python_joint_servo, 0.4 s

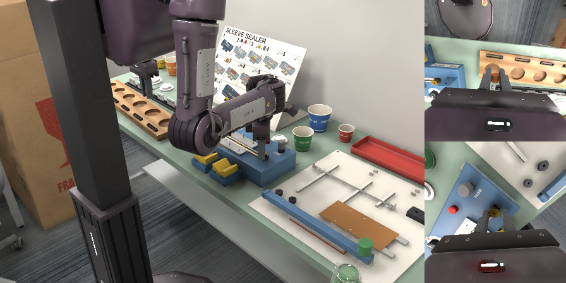R joints -17 7 -6 104 -53 -84 -70, 322 -158 80, 0 -1 -100, -76 -65 0, 29. L joints 50 81 -94 128 -56 -30 124, 248 296 157, 0 0 -100, 5 100 0, 17. Torso joints 947. Base. Camera -479 -870 779, 56 65 -52, 73 -68 -6
right.servo_j([-0.297, 0.123, -0.106, 1.824, -0.930, -1.470, -1.214])
right.gripper.move(0.029)
left.servo_j([0.876, 1.416, -1.648, 2.228, -0.975, -0.520, 2.169])
left.gripper.move(0.017)
torso.move(0.947)
base.move(0.000, 0.000, 0.000)

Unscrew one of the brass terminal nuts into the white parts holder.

right.servo_j([-0.294, 0.118, -0.104, 1.822, -0.929, -1.474, -1.213])
left.servo_j([0.876, 1.415, -1.648, 2.227, -0.975, -0.519, 2.169])
left.gripper.move(0.000)
